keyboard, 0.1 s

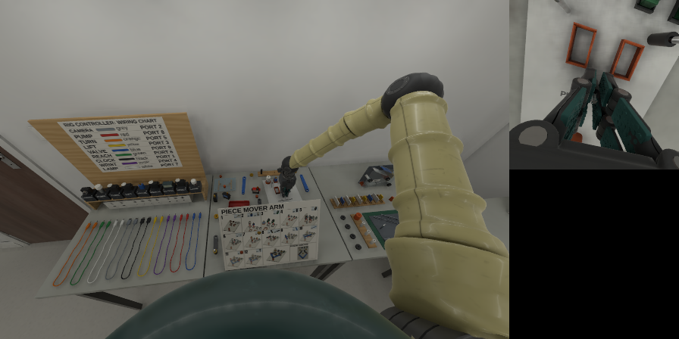R 175 801 611, 0 100 3, 98 0 18, 8. Base. Head -5 45. Camera 847, 0 71 71, 100 0 0

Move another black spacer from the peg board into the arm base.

> x8
